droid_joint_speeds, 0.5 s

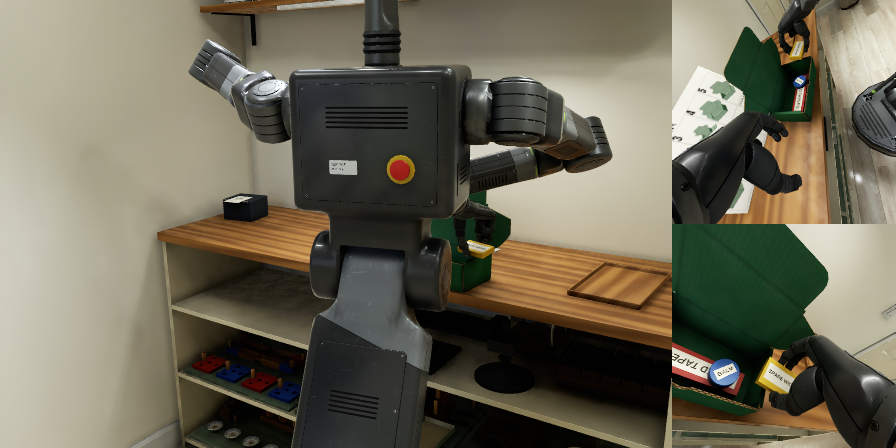R joints 74 22 -112 123 28 -113 134, 368 -101 931, 19 -11 -98, 85 -47 22, 39, tips 15 19 124, 23 73 125, 6 73 125, -10 43 56, -22 42 51. L joints 117 51 -142 102 -47 36 123, 431 239 996, -3 10 -99, -26 96 10, 62, tips 15 -8 125, 24 -86 126, 6 -86 125, -10 -41 66, -21 -39 60. Torso joints 391. Base. Camera -1100 -349 1367, 90 37 -25, 37 -93 -3

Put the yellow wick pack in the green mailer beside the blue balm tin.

[0.00, -0.50, 0.15, -0.71, 0.11, 0.35, -0.34, 0.75, 0.000, 0.000, 0.000, 0.000, 0.000, 0.000, 0.000, 0.000, 0.000, 0.000, 0.000, 0.000, 0.000, 0.000, 0.000, 0.00, 0.00, 0.00, 0.00, 0.00, 0.00, 0.00, 0.35, 0.000, 0.000, 0.000, 0.000, 0.000, 0.000, 0.000, 0.000, 0.000, 0.000, 0.000, 0.000, 0.000, 0.000, 0.000, -0.001, 0.000, 0.000, 0.000]
